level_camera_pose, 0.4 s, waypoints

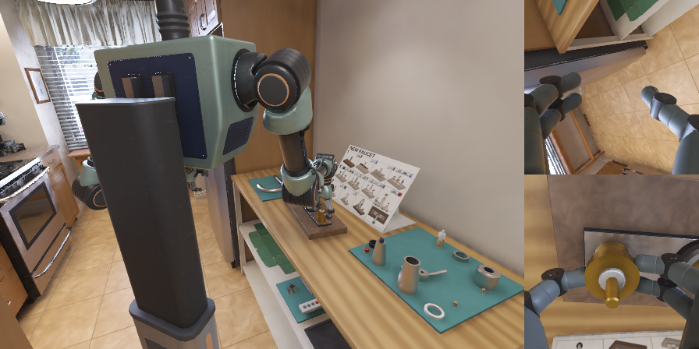R 231 566 941, -1 100 1, -35 -1 94, 38, tips 0 -28 130, 12 27 130, -12 27 130. L -314 468 1125, 17 72 68, -22 70 -68, 60, tips 0 39 145, 12 -38 147, -12 -38 146. Base. Camera 1498, -2 37 93, 100 5 0
R558642485499600501465499594038t500500500i500500500m500500500 L422617531517572568478570432060t500500500i500500500m500500500 B500500500

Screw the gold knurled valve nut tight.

R558642485500600500468500595024t500514494i500488495m500488495
